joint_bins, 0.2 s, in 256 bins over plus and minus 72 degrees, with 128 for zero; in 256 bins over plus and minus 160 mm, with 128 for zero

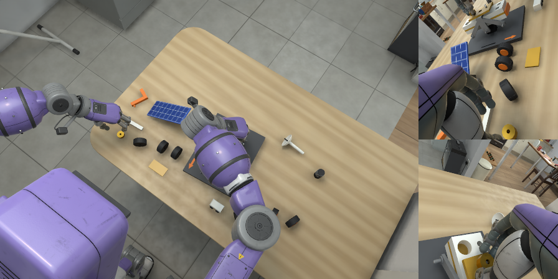R joints 108 7 -90 74 48 -97 106, 604 -4 117, 0 1 -100, 76 -65 0, 20, tips 15 28 125, 24 64 125, 7 63 125, -10 40 66. L joints 97 88 -89 111 104 -41 -38, 422 329 78, 1 1 -100, -64 76 0, 38, tips 15 -20 124, 24 -73 126, 6 -73 125, -10 -41 66. Torso joints 431. Base. Camera 271 -150 1058, 28 19 -94, 58 -82 0

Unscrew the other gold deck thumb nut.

128 128 128 129 128 128 128 51 128 126 128 127 134 128 128 133 128 128 128 127 128 128 128 128 128 128 128 100 128 128 128 128 128 128 128 128 128 128 128 128 128 128 128 128
